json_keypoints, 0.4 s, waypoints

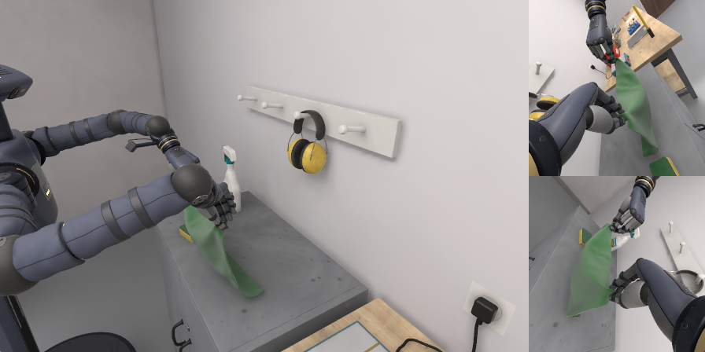R 508 -492 249, 39 5 -92, 26 95 16, 2, tips 13 36 126, 21 53 126, 4 54 126, -12 47 122, -27 49 109. L 503 -264 240, 18 -15 -97, -18 97 -19, 0, tips 15 -35 125, 22 -52 126, 3 -49 126, -13 -47 122, -28 -49 109. Camera 278 -1098 645, 47 79 -39, 86 -51 0
{"right": {"points": [461.5, -497.1, 359.6, 505.4, -502.2, 247.5, 511.3, -481.0, 251.0], "thumb": [12.6, 36.3, 125.7], "index": [21.1, 53.3, 126.3], "middle": [3.8, 53.6, 126.3], "ring": [-12.5, 46.6, 121.8], "little": [-27.2, 49.3, 109.4]}, "left": {"points": [481.0, -245.8, 356.7, 500.8, -254.5, 238.2, 504.5, -274.2, 242.0], "thumb": [14.7, -35.4, 125.4], "index": [21.7, -52.3, 126.1], "middle": [3.5, -49.2, 126.4], "ring": [-12.5, -46.6, 121.8], "little": [-27.8, -48.9, 109.2]}}

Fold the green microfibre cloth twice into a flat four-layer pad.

{"right": {"points": [461.4, -496.8, 360.9, 505.7, -500.9, 249.0, 511.0, -481.8, 252.1], "thumb": [15.8, 47.4, 122.6], "index": [20.3, 45.0, 123.3], "middle": [3.8, 48.6, 124.1], "ring": [-12.5, 47.3, 121.8], "little": [-27.2, 49.6, 109.3]}, "left": {"points": [481.0, -245.8, 357.6, 500.9, -254.7, 239.2, 504.5, -274.0, 242.9], "thumb": [16.0, -45.3, 122.3], "index": [21.0, -46.8, 124.2], "middle": [4.1, -44.8, 124.2], "ring": [-12.5, -46.5, 121.8], "little": [-27.7, -49.7, 109.2]}}
